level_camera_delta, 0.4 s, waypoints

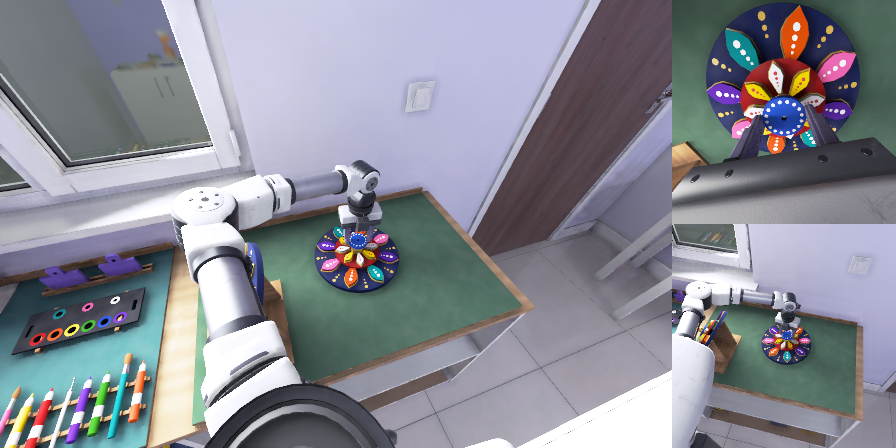R 66 592 530, 1 100 1, 99 -1 17, 57. Base. Camera 1439, 0 71 71, 100 0 0

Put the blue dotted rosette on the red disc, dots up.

R499509500500500500486 B500500500
